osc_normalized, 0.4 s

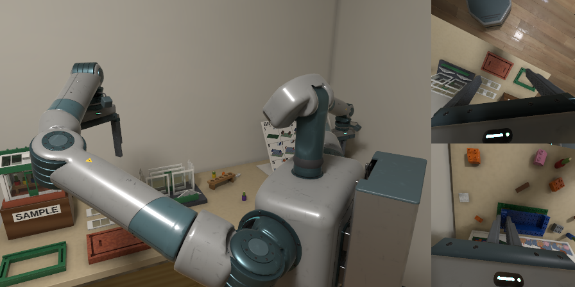R 192 -928 887, 0 0 -100, 56 83 0, 14. L 668 82 1164, 0 0 -100, 0 100 0, 128. Base. Camera -153 663 1561, 53 -78 -35, -83 -55 -2

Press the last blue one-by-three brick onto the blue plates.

[0.004, -0.005, -0.137, 0.000, 0.000, 0.000, 1.00, 0.000, -0.002, 0.000, 0.000, 0.000, 0.000, -1.00, 0.000, 0.000, 0.000]
